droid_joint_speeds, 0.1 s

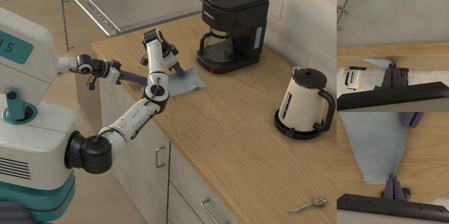R joints 90 22 -75 43 -130 83 -106, 742 -342 906, 44 -35 -83, 78 61 16, 2. L joints 90 3 -98 64 -96 21 -157, 644 -208 906, 48 -75 -46, 77 61 -18, 3. Torso joints 236. Camera -942 -681 2126, 75 17 -64, 25 -97 3

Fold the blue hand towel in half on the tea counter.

[0.01, -0.03, 0.00, -0.02, 0.00, 0.01, 0.01, 0.75, 0.01, 0.03, 0.01, 0.03, 0.01, 0.01, -0.02, 0.75, 0.000]
